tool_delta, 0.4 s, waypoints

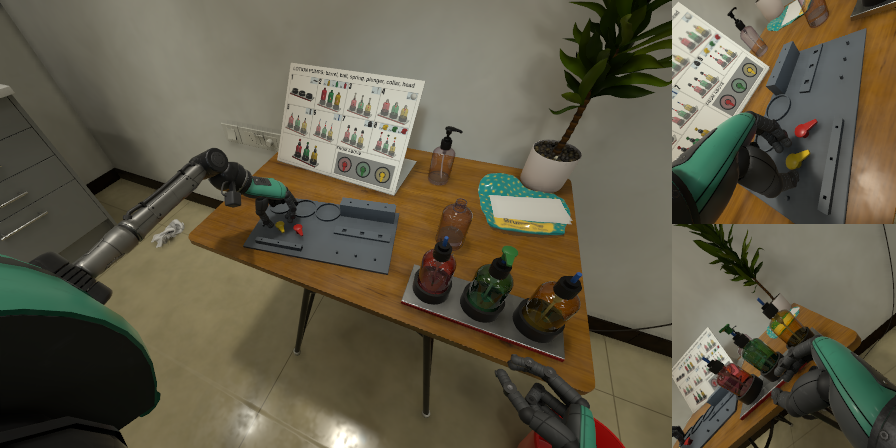R 238 485 158, -51 14 85, 86 0 51, 15, tips 15 32 124, 23 62 125, 6 62 125, -10 40 66, -21 39 60. L -171 515 536, 1 100 0, -89 1 -45, 33, tips 15 -23 125, 24 -71 126, 6 -70 125, -10 -40 66, -21 -39 60. Base. Head 27 39. Camera 1303, -4 71 71, 100 5 0

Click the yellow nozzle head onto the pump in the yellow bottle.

R500500500499500500501t501500500i500500500m500500500r501500500l500500499 L500500516500500500501t500499500i500501500m500500501r500500500l501500500 B500500500
